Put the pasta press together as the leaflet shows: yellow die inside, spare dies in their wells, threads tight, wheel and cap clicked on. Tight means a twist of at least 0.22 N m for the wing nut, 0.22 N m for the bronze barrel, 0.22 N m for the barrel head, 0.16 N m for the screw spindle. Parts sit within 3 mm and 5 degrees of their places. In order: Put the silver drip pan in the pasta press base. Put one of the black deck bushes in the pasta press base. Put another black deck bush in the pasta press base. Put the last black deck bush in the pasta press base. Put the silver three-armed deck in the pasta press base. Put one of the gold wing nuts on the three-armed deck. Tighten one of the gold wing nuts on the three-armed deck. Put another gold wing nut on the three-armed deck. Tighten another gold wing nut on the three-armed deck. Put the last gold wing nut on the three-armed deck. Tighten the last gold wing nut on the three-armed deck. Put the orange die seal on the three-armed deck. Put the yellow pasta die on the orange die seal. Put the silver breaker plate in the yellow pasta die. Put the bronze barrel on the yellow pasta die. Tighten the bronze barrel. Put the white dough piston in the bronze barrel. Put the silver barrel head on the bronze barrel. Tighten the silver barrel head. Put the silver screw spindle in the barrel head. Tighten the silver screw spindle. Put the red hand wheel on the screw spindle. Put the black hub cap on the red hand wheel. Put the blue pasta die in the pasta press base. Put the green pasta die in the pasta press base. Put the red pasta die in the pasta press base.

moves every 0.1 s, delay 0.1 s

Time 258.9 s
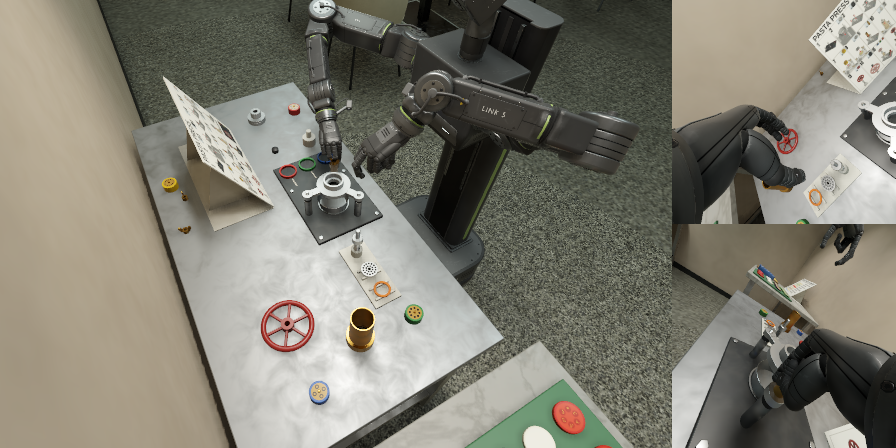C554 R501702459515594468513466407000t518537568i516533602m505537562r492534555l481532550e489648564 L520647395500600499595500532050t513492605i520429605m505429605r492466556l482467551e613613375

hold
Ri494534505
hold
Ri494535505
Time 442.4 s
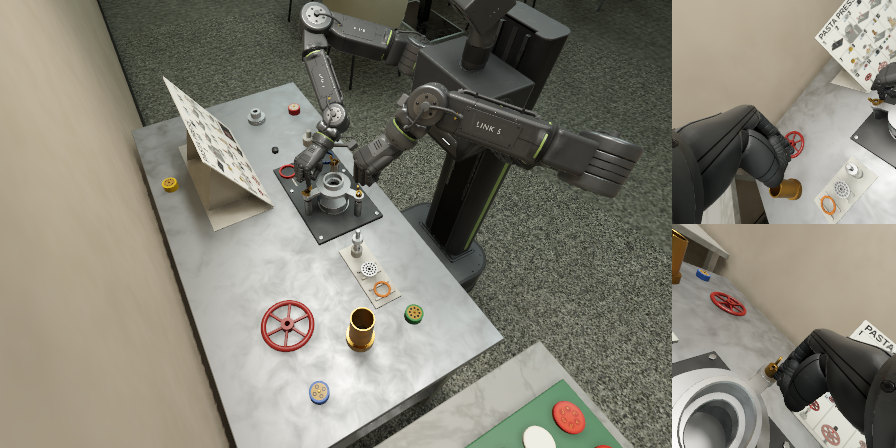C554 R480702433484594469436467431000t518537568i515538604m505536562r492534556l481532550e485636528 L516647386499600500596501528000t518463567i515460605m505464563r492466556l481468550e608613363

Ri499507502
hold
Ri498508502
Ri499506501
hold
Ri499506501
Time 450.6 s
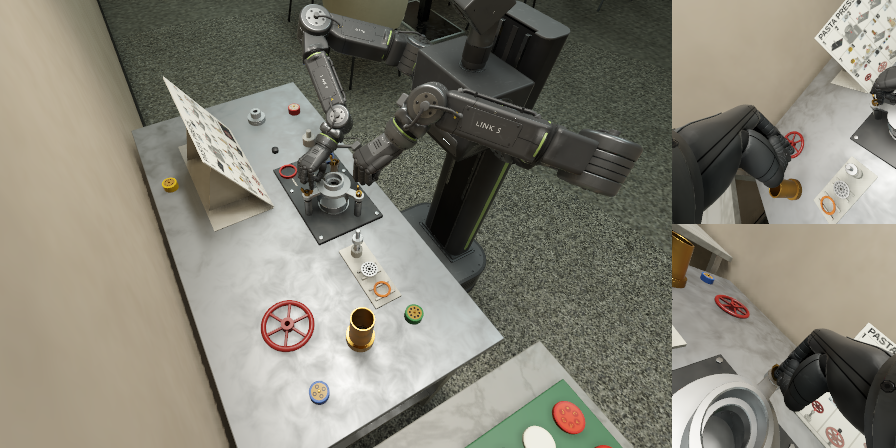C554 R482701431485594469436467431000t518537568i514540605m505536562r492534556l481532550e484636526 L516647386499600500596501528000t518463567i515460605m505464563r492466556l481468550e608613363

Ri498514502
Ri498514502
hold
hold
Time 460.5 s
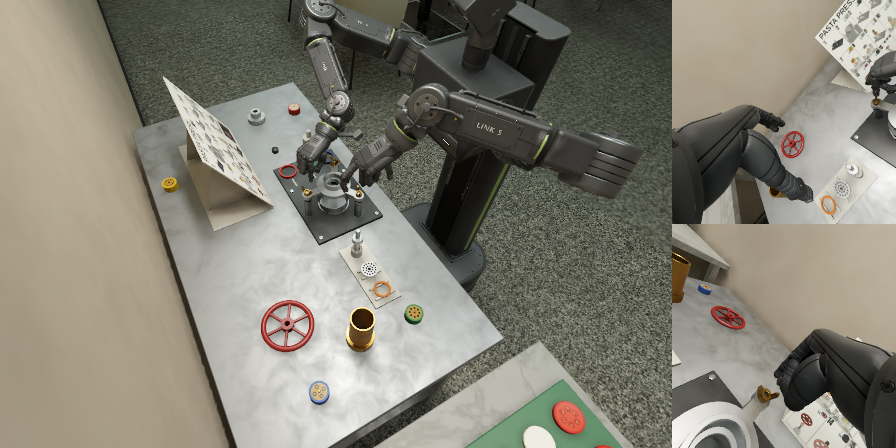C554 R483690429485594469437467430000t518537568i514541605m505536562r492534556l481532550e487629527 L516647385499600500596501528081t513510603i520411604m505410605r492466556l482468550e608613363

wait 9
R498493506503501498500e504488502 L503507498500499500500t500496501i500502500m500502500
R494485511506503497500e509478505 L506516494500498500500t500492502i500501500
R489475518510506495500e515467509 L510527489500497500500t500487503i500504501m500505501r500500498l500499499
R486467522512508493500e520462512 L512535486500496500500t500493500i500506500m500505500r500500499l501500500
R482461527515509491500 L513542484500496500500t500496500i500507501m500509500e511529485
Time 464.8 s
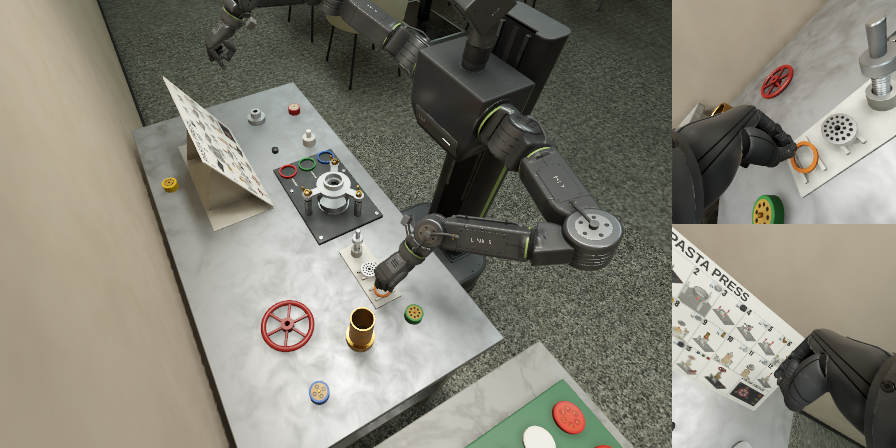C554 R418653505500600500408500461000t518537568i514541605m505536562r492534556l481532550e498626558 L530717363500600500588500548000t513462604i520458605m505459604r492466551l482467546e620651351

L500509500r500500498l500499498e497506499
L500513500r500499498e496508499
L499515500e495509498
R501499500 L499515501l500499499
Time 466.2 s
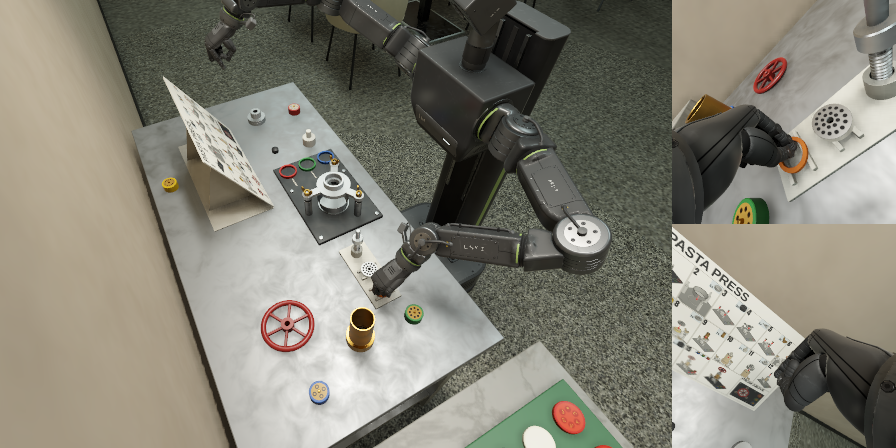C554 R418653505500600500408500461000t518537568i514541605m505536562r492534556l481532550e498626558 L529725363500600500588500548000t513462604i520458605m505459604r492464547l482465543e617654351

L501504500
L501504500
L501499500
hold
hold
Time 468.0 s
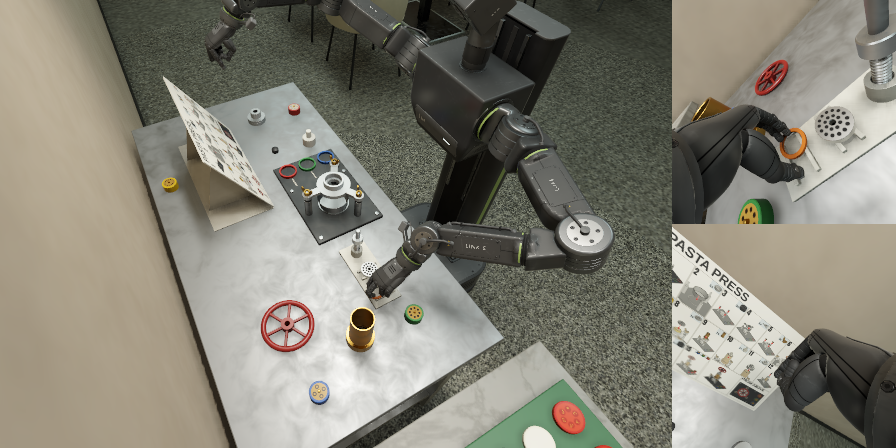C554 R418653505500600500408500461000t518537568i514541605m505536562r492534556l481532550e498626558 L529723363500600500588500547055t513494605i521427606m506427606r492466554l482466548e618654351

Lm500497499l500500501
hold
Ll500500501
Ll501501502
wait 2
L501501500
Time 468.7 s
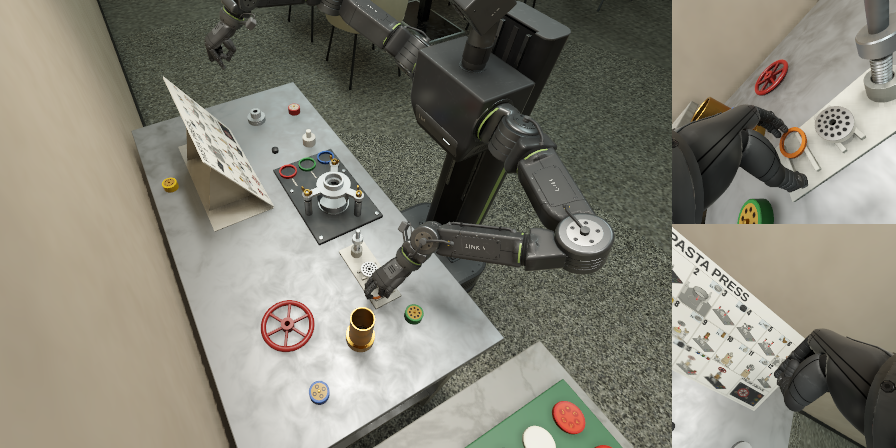C554 R418653505500600500408500461000t518537568i514541605m505536562r492534556l481532550e498626558 L529723363500600500588500547061t513497605i520424605m506424605r492466555l482467550e618654351

L501503500
L501505501
L501506501
L501506501
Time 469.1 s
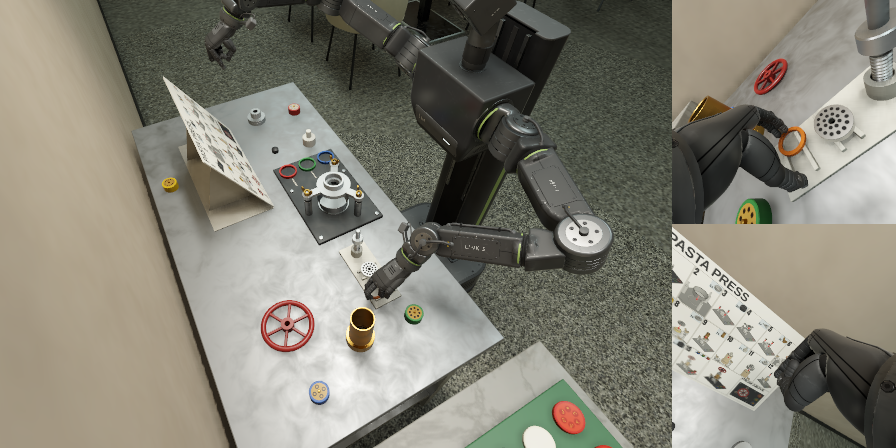C554 R418653505500600500408500461000t518537568i514541605m505536562r492534556l481532550e498626558 L529724363500600500588500547061t513497605i520424605m506424605r492466555l482467550e618654351

L501505500
L501505500
L501504500m500501501
L501499500
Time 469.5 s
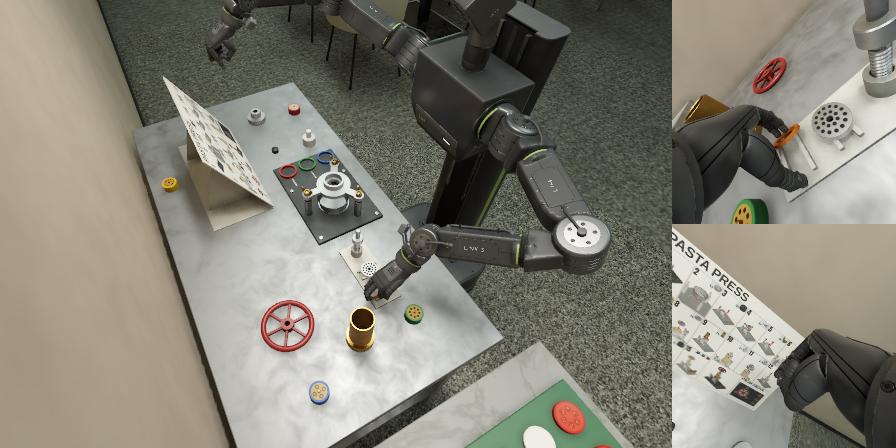C554 R418653505500600500408500461000t518537568i514541605m505536562r492534556l481532550e498626558 L529725363499600500588501547061t513497605i520424605m506423605r492466555l482467550e618655351

hold
hold
Li500501501
L501500501m499502500
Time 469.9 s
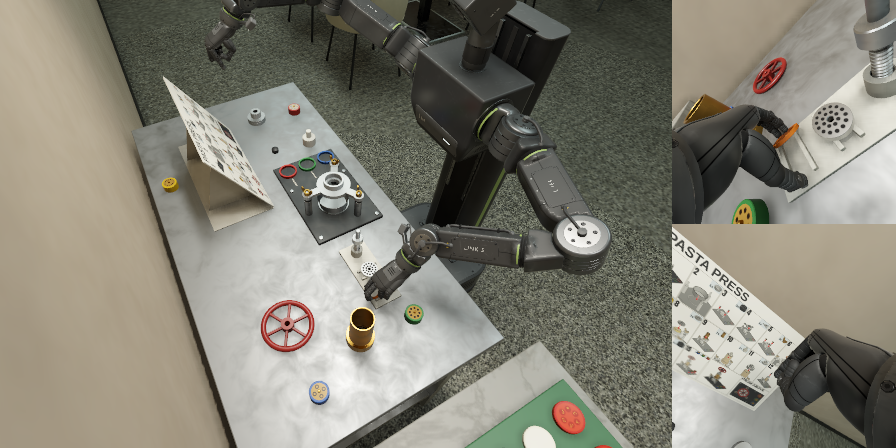C554 R418653505500600500408500461000t518537568i514541605m505536562r492534556l481532550e498626558 L529725363499600500588501547061t513497605i520424605m506424605r492466555l482467550e618655351

hold
hold
hold
L501500500m500502500
L502499501
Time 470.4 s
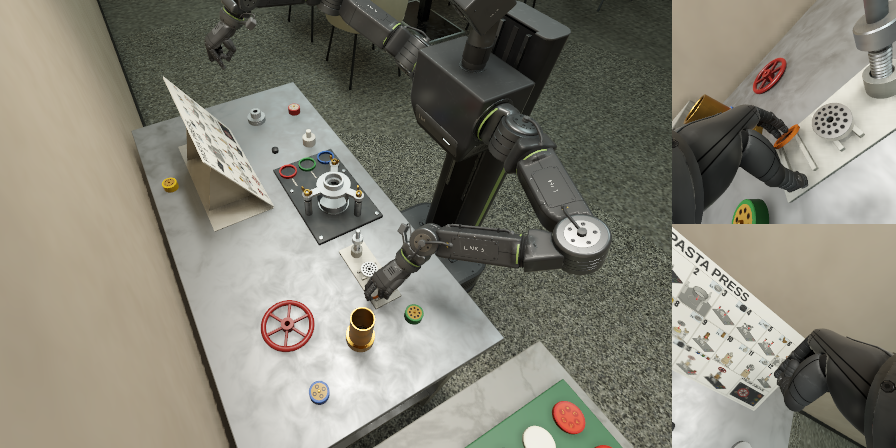C554 R418653505500600500408500461000t518537568i514541605m505536562r492534556l481532550e498626558 L529725363499600500588501547061t513497605i520424606m505424605r492466555l482467550e618655351

L502498500
L502497500i500501499
L501497500
Li500500499
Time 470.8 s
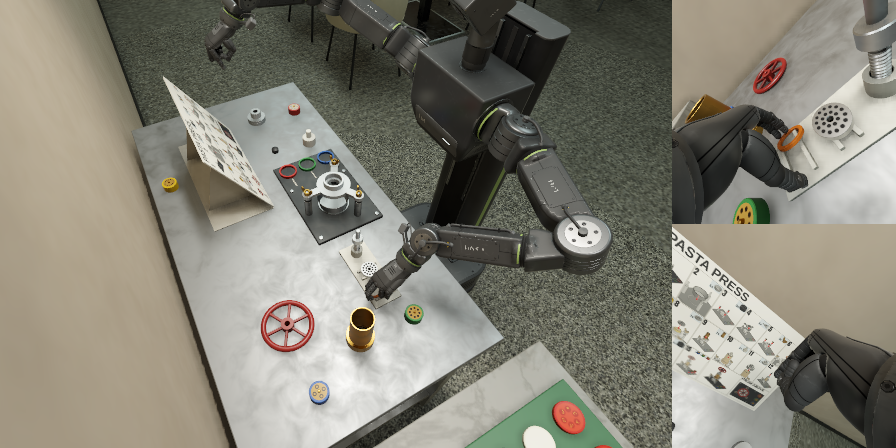C554 R418653505500600500408500461000t518537568i514541605m505536562r492534556l481532550e498626558 L530725363500600500588500547060t513497605i520425605m505425605r492466555l482467550e618655351

L500497501i500499500m500499500
L500497500
L500497500
L500497500
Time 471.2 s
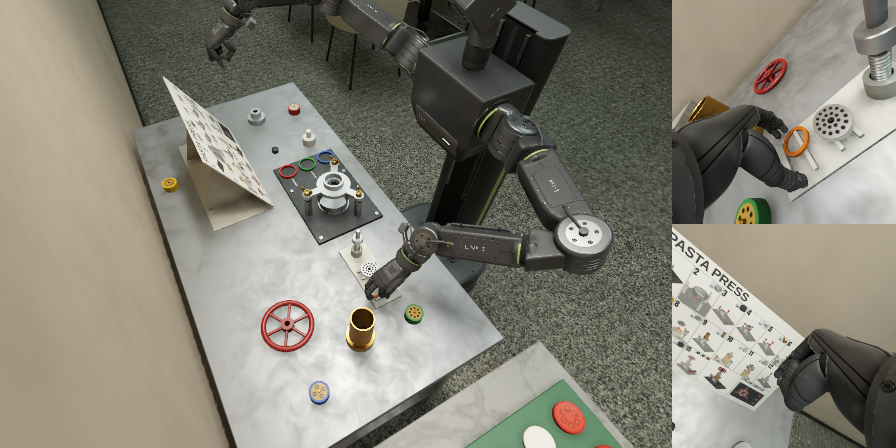C554 R418653505500600500408500461000t518537568i514541605m505536562r492534556l481532550e498626558 L530724363500600500588500547060t513497605i520425605m505425605r492466555l482467550e618654351

L501497500
L501496500
L501496500
L500496501
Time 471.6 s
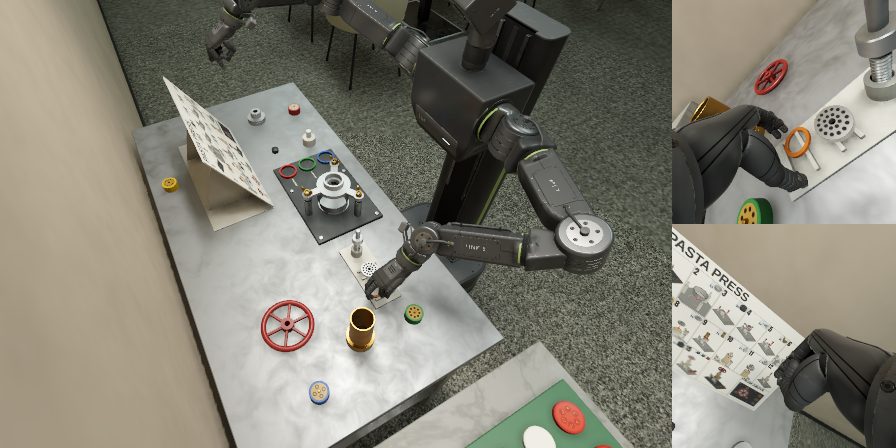C554 R418653505500600500408500461000t518537568i514541605m505536562r492534556l481532550e498626558 L530723363500600500588500547060t513497605i520425605m505425605r492466555l482467550e618654351

L500495501
L501495501
hold
hold
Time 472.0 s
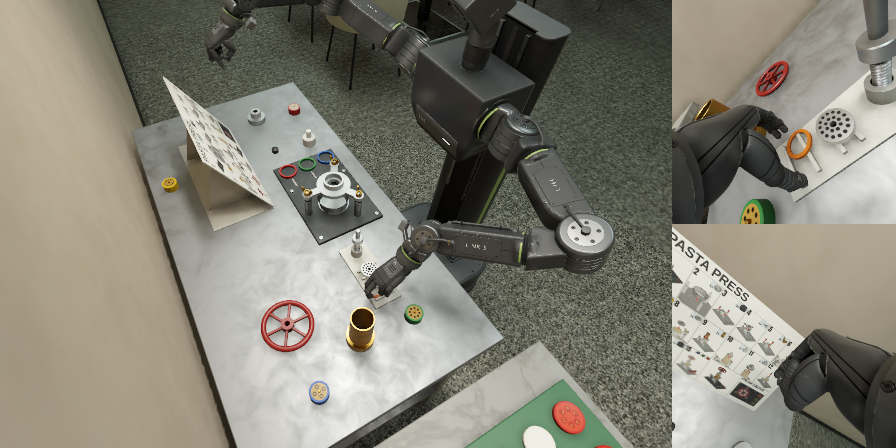C554 R418653505500600500408500461000t518537568i514541605m505536562r492534556l481532550e498626558 L529722363500600500588500547060t513497605i520425605m505425605r492466555l482467550e619654351

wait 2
L499500500501500499500
L497500499502500499500
L494500498504501497500
L492500498506501496500
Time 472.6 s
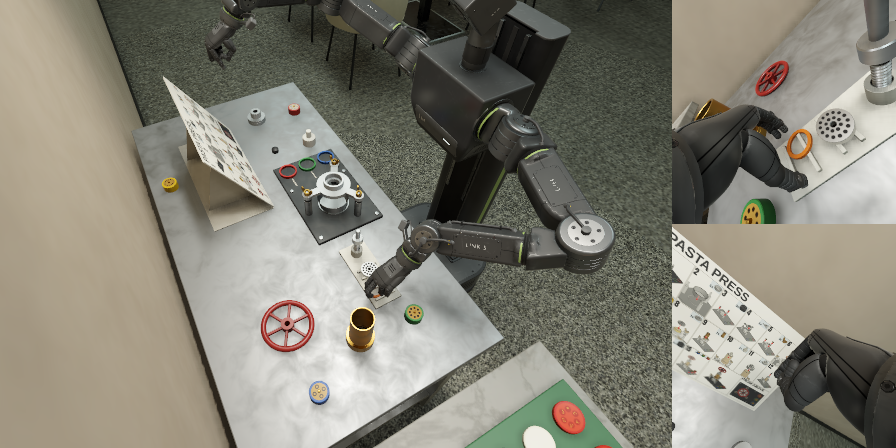C554 R418653505500600500408500461000t518537568i514541605m505536562r492534556l481532550e498626558 L529722363501600501588499547060t513497605i520425605m505425605r492466555l482467550e618654351

L490500498507502495500
L489500498508502495500
L490501498507501496500
L492502498506501497500
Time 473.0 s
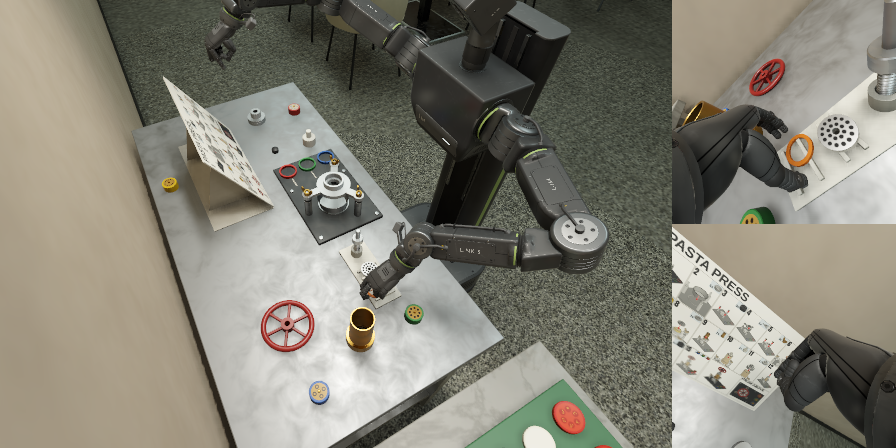C554 R418653505500600500408500461000t518537568i514541605m505536562r492534556l481532550e498626558 L526722363506600508589492545060t513497605i520425605m505425605r492466555l482467550e614653351

L496504499
L498504500
hold
hold
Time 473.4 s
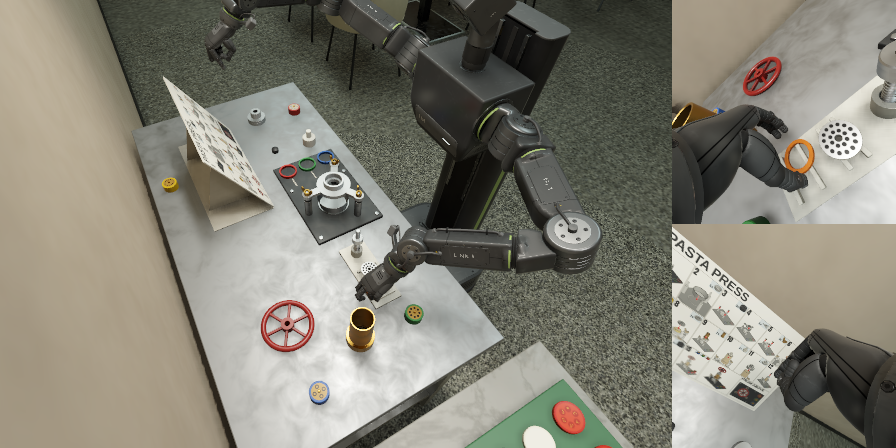C554 R418653505500600500408500461000t518537568i514541605m505536562r492534556l481532550e498626558 L524723362508599513589487544060t513497605i520425605m505425605r492466555l482467550e611652351

hold
L501500500
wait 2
L501500501501500499500
L502501503501500498500
L502502503501501497500
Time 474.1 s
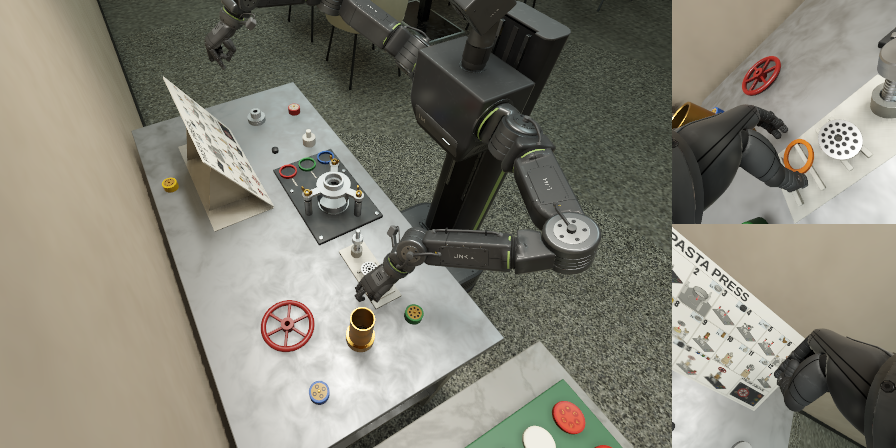C554 R418653505500600500408500461000t518537568i514541605m505536562r492534556l481532550e498626558 L524724362509599513589486544060t513497605i520425605m505425605r492466555l482467550e611652350

L502503502
L502504501
L502504501
L502504501
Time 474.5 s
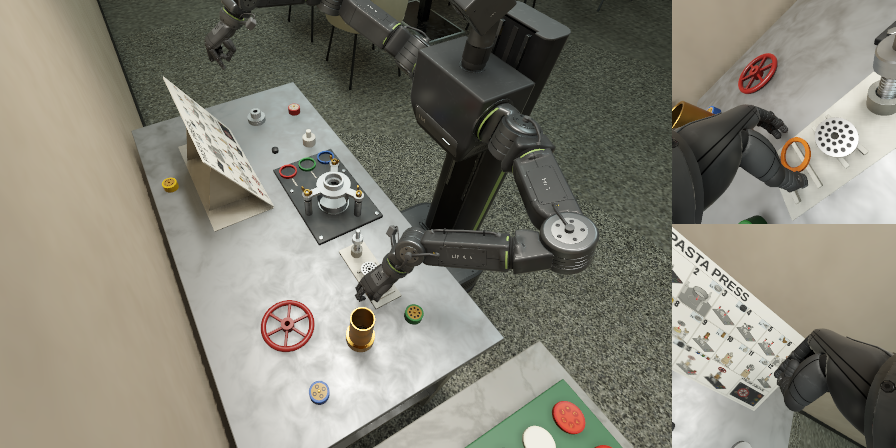C554 R418653505500600500408500461000t518537568i514541605m505536562r492534556l481532550e498626558 L525724363511598514589484543060t513497605i520425605m505425605r492466555l482467550e610653350

L501504502
L501504502
L501503501
L501503501
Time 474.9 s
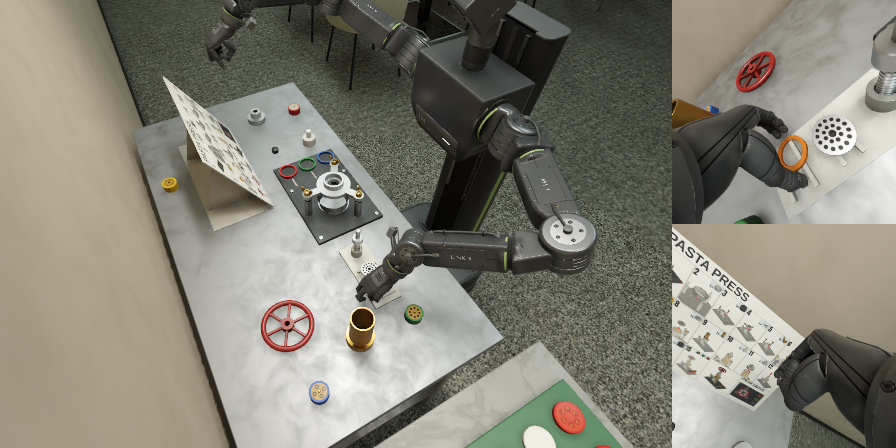C554 R418653505500600500408500461000t518537568i514541605m505536562r492534556l481532550e498626558 L525726363511598514589484543060t513497605i520425605m505425605r492466555l482467550e610653350

L501502500
L501502500
hold
Lm501499500
L501499500
hold
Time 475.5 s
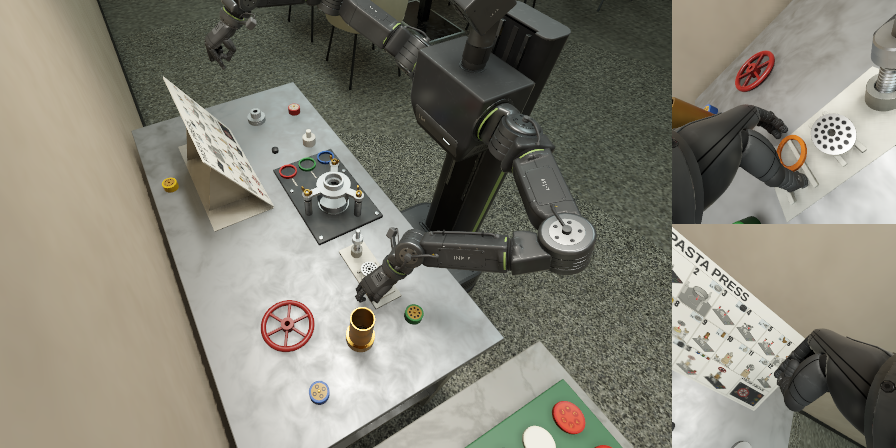C554 R418653505500600500408500461000t518537568i514541605m505536562r492534556l481532550e498626558 L525727363511598513589484543060t513497605i520425605m505425605r492466555l482467550e610653350

L501499501
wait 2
Lm500499500
Lt500496500i500505500m500504500
Lt500490500i500511500m500510500
Lt500488500i500511500m500512500
Lt500496500i500502500m500502500l500500499
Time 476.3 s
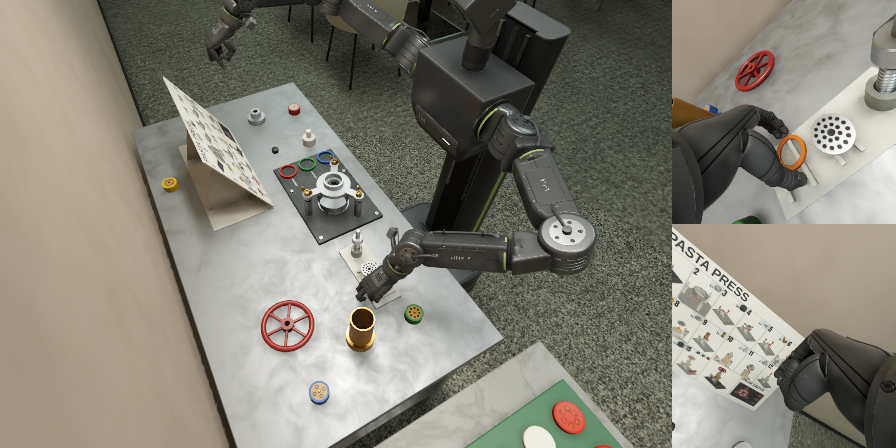C554 R418653505500600500408500461000t518537568i514541605m505536562r492534556l481532550e498626558 L525727364511598514589484543048t513492605i520432605m506430605r492466555l482467550e610653350

Lt500494500i500502500m499501500r500500498l500500498
hold
Lt500493499i500505500m500504499r500500497l501500498
Li499506499m500504499l501500498
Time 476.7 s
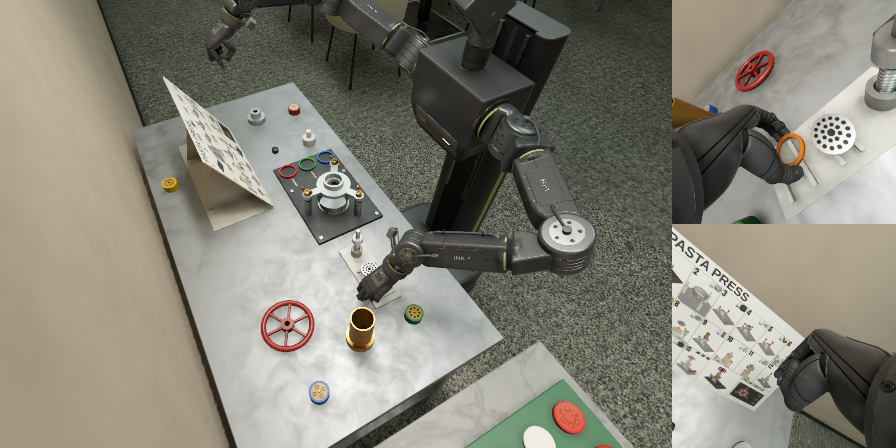C554 R418653505500600500408500461000t518537568i514541605m505536562r492534556l481532550e498626558 L525727364511598514589484543042t513487605i520433605m505432605r492466554l482467549e610653350

Lt501494499i499507499m500505499r500500498
Lr500500498l500500498
Lr500500498l500500498
Lt501493499i500505500m500503500r500500498
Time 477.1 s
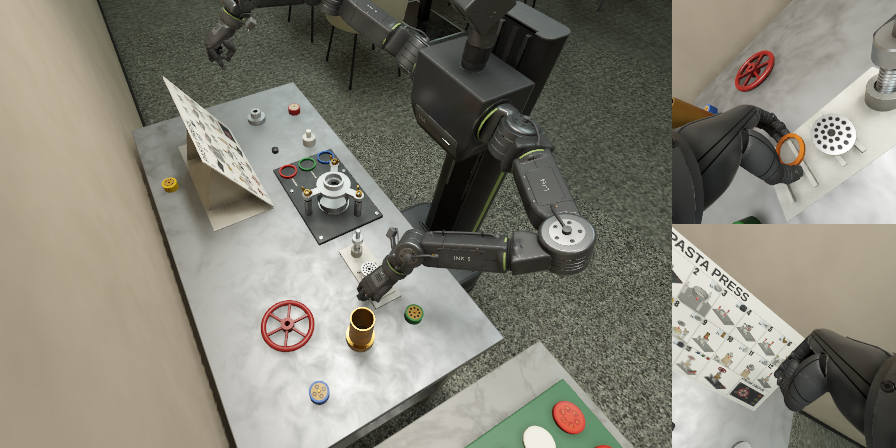C554 R418653505500600500408500461000t518537568i514541605m505536562r492534556l481532550e498626558 L525727363511598514589484543040t512487604i520434605m505434605r492466551l483467546e610653350

hold
hold
L501498500
L500495500
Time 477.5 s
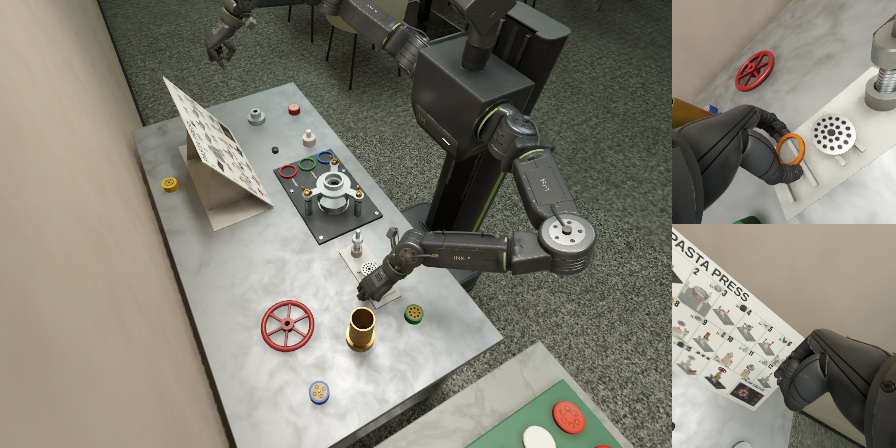C554 R418653505500600500408500461000t518537568i514541605m505536562r492534556l481532550e498626558 L525727363511598514589484543040t513486604i520433605m505434605r492466550l483467545e610653350

L500492499
L500489499
L500488498
L500489498
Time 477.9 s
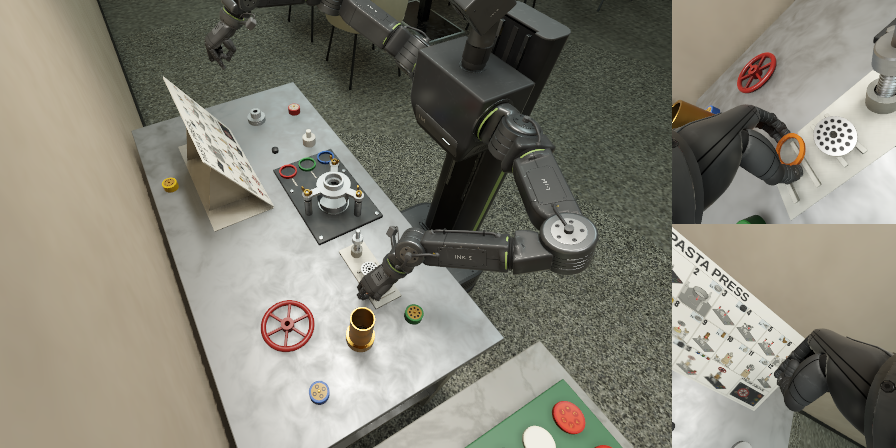C554 R418653505500600500408500461000t518537568i514541605m505536562r492534556l481532550e498626558 L525724363511598514589484543040t513487604i520434605m505434605r492466550l483467545e610653350

L500491499
L500493499
L500495500
hold
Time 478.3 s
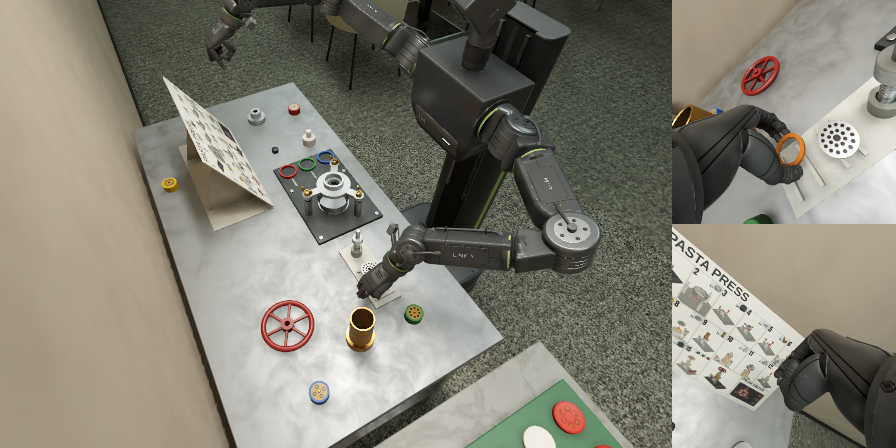C554 R418653505500600500408500461000t518537568i514541605m505536562r492534556l481532550e498626558 L524722363511598514589484543040t513487604i520434605m505434605r492466550l483467545e611652351

hold
hold
L501491502498500501500
L501481504497501502500
L501468507495501504500
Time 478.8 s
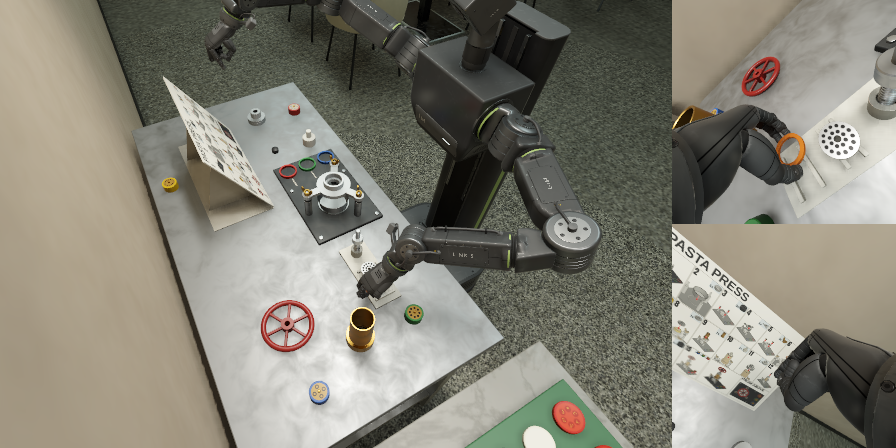C554 R418653505500600500408500461000t518537568i514541605m505536562r492534556l481532550e498626558 L524721363511598513589484543040t513487604i520434605m505434605r492466550l483467545e611652351

L500459510494502506500
L499452513493503507500
L498450516492504507500
L495452524493505506500e498485501
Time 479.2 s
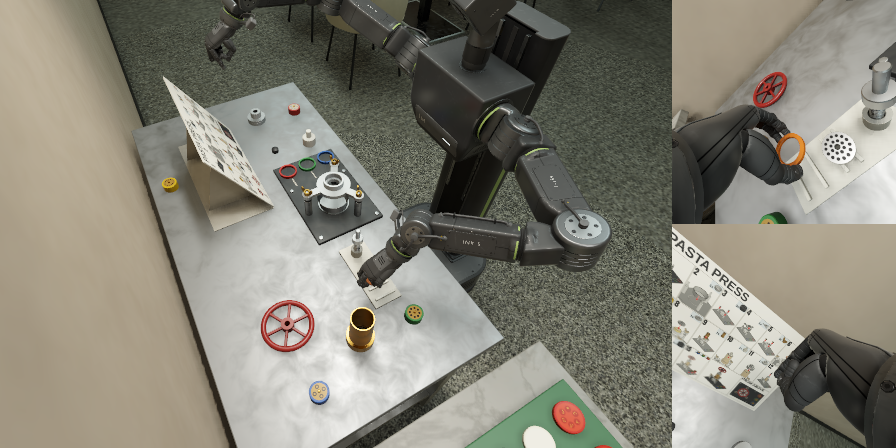C554 R418653505500600500408500461000t518537568i514541605m505536562r492534556l481532550e498626558 L524708366505600506591493542040t513487604i520434605m505434605r492466550l483467545e615649351

L492458533495507505500
L489467542497508503500
L487475548498510501500
L485480551499510500500
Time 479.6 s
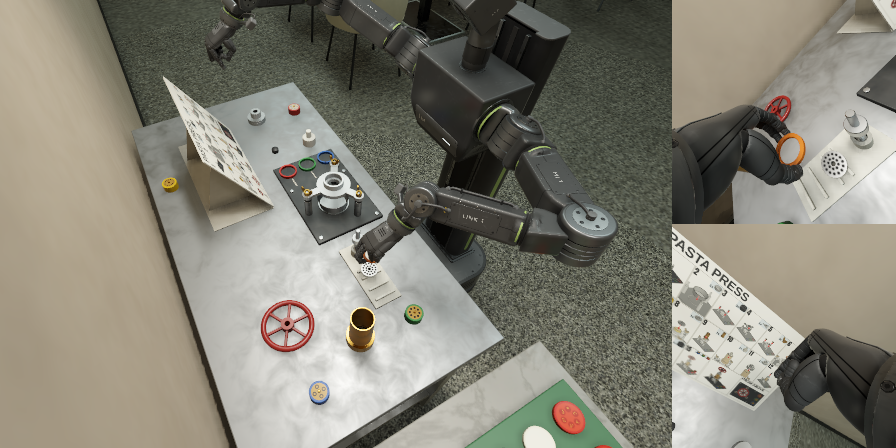C554 R418653505500600500408500461000t518537568i514541605m505536562r492534556l481532550e498626558 L522696374500600500593500537040t513487604i520434605m505434605r492466550l483467545e613646351

L484482552500510500500
L484484554501510500500e459481506
L483487554501510500500e457480509
L482490555501510500500e454481511
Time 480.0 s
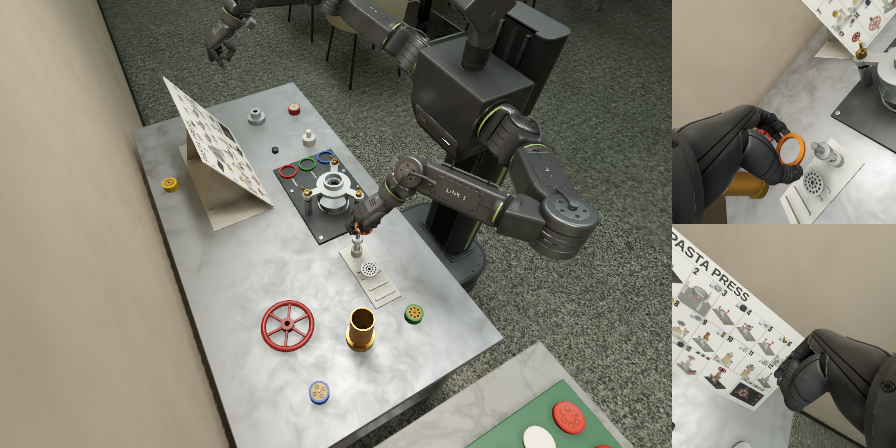C554 R418653505500600500408500461000t518537568i514541605m505536562r492534556l481532550e498626558 L517690390500600499596500526040t513487604i520434605m505434605r492466550l483467545e601640352

L480494554500510500500e451485514
L479498554500510501500t502493499i499506499r500499499l500499499e449488516
L477502553500510501500e448491519
L477503553501509501500e449493522
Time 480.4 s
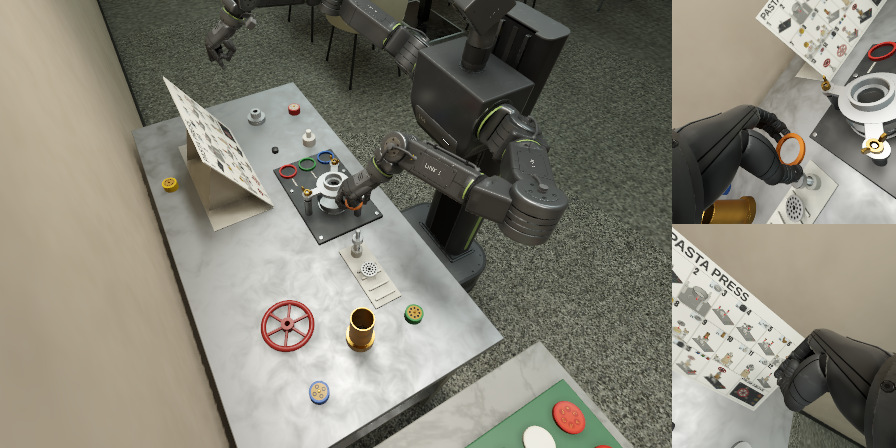C554 R418653505500600500408500461000t518537568i514541605m505536562r492534556l481532550e498626558 L510688407500600499599500516040t513487604i520434605m505434605r492466550l482467545e586635356

L477503552501509500500
L477504552501509500500r499499499l500499500
L478505552501509500500
L481508547500508501500
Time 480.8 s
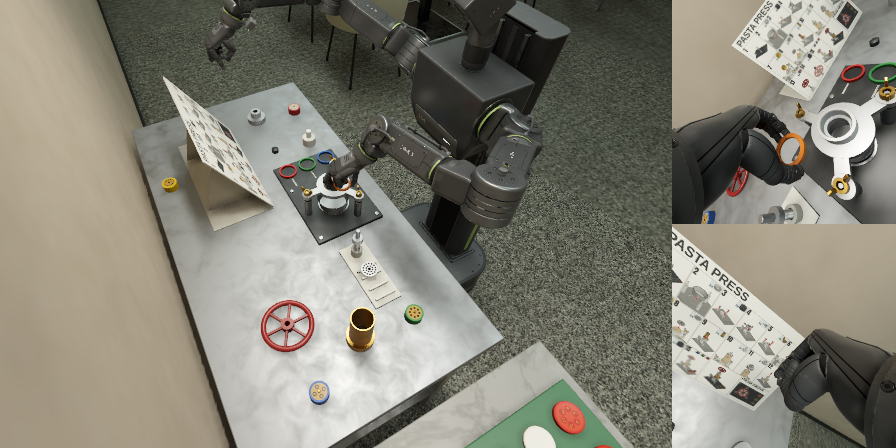C554 R418653505500600500408500461000t518537568i514541605m505536562r492534556l481532550e498626558 L503689424500600500600500506040t514487604i520435605m505435605r492465549l482466544e570632364

L485512539500506501500e467504524
L491515525500504501500
L496516513
L500512505
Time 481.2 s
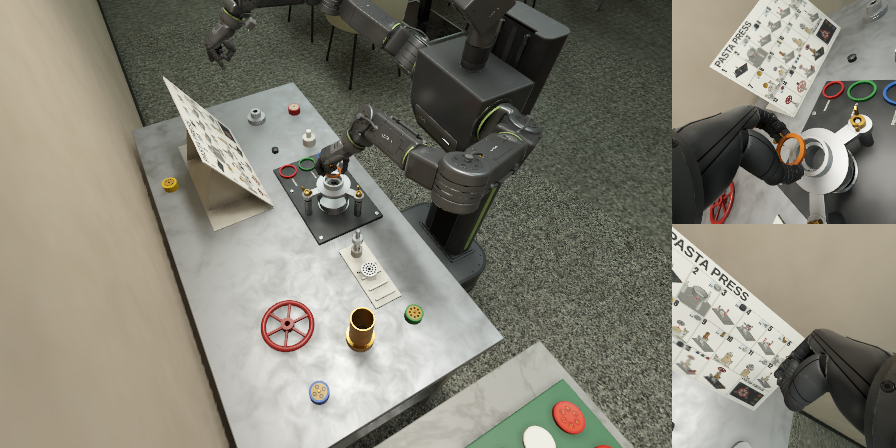C554 R418653505500600500408500461000t518537568i514541605m505536562r492534556l481532550e498626558 L497693438500600499600500498040t514487604i520435605m505435605r491465548l482465544e557634373

Lt500492499
hold
hold
hold
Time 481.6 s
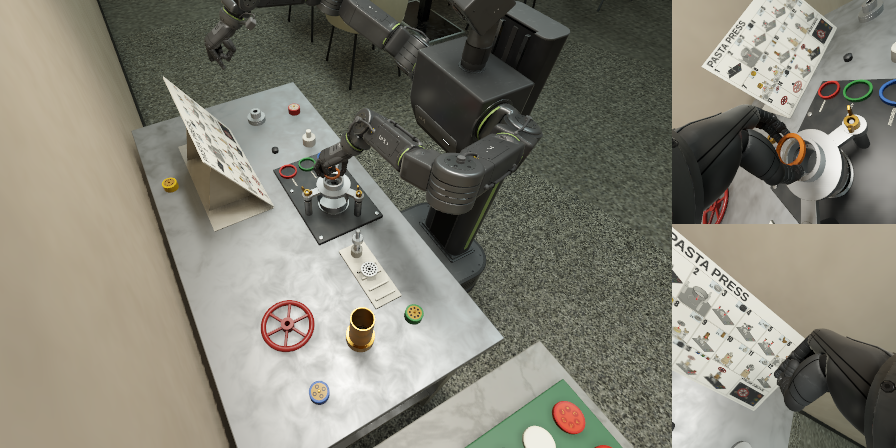C554 R418653505500600500408500461000t518537568i514541605m505536562r492534556l481532550e498626558 L497695439500600500600500498040t513487604i520435605m505435605r491465548l482465544e557635373

L502501499
L504502499499500501500
L505504499498500501500
L506505500
